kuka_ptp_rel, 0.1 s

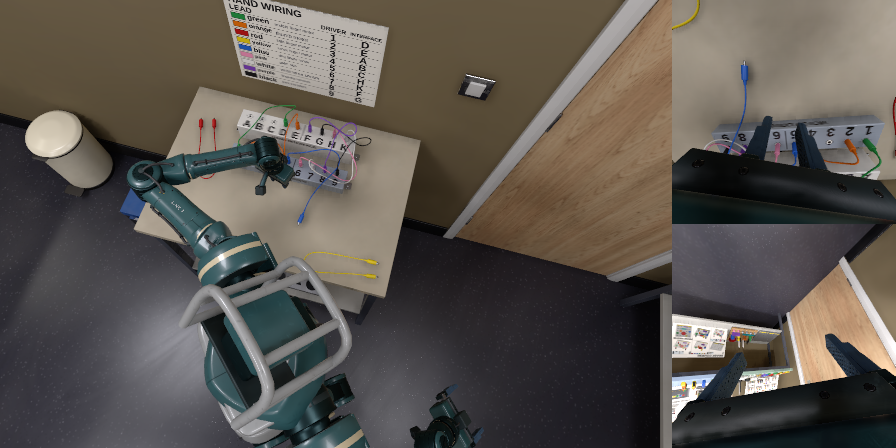R joints 80 88 -110 136 -160 49 -103, 410 -329 99, 71 0 -71, 0 100 0, 110. L joints 98 115 -102 128 80 -85 43, 253 479 135, 10 5 -99, -49 87 0, 33. Torso joints 393. Base. Camera 95 -113 1344, 19 30 -93, 89 -46 3

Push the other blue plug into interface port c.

R: PTP_REL {A1 0.00, A2 -0.17, A3 0.01, A4 -0.18, A5 0.11, A6 -0.02, A7 -0.03}
L: PTP_REL {A1 -0.42, A2 -3.65, A3 -0.27, A4 -1.62, A5 2.77, A6 -1.73, A7 3.39}
